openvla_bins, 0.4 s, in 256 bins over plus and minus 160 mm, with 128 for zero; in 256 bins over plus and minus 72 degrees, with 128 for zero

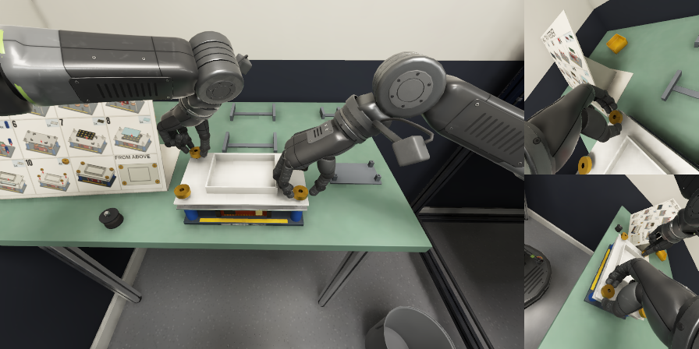R 74 28 406, 1 69 72, -100 -5 5, 28, tips 15 25 124, 23 67 126, 6 68 126, -10 40 66, -21 39 60. L -151 -58 489, 0 69 72, 88 34 -33, 28, tips 15 -25 124, 24 -68 125, 6 -68 125, -10 -41 66, -22 -40 59. Base. Head 1 35. Camera 422, 0 -69 -72

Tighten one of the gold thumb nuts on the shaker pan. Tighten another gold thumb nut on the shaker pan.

128 129 129 128 128 128 25 128 131 127 128 125 128 128 126 128 128 128 128 128 128 127 128 129 129 128 128 128 24 128 125 127 128 130 128 128 130 128 128 128 128 128 128 128 128 128 128 128 128
